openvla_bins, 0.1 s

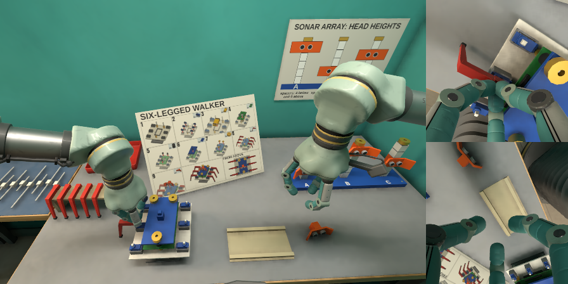R 205 114 465, 0 79 62, -84 33 -43, 31, tips 0 -23 147, 20 11 147, -20 12 147. L -202 200 554, 1 78 62, 47 -55 69, 0, tips 0 5 147, 7 -5 147, -6 -5 147. Base. Head -13 38. Camera 603, 0 -79 -62

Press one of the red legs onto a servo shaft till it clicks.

128 128 128 128 128 128 55 128 128 128 128 128 128 128 128 128 128 128 128 128 128 128 0 128 131 131 134 125 132 122 125 133 128 128 128 128 128
